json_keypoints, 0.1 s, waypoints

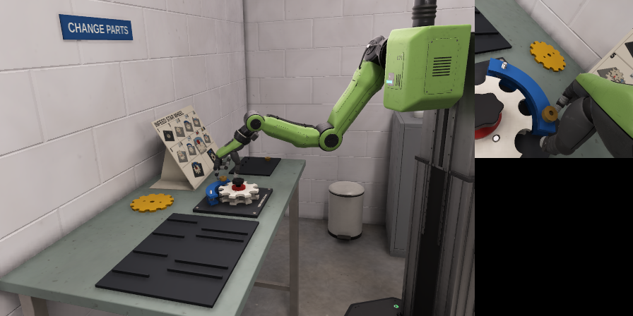R 632 -220 67, 0 -1 -100, 99 -17 0, 27, tips 15 19 124, 14 79 126, 6 44 74, -10 40 66. Base. Camera 798 1038 512, -16 -95 -29, -98 18 -5
{"arm": {"points": [631.8, -218.2, 187.3, 608.3, -215.6, 67.3, 654.9, -223.7, 67.3], "thumb": [14.9, 19.0, 124.4], "index": [14.0, 79.1, 125.7], "middle": [6.0, 43.5, 74.0], "ring": [-9.8, 40.2, 65.6]}, "base": [0.0, 0.0, 0.000]}

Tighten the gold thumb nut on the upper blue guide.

{"arm": {"points": [620.2, -224.7, 186.5, 599.5, -221.8, 66.6, 640.2, -228.9, 66.5], "thumb": [14.1, 18.4, 124.3], "index": [15.9, 66.7, 124.3], "middle": [5.7, 43.8, 73.8], "ring": [-9.8, 40.2, 65.7]}, "base": [0.0, 0.0, 0.001]}
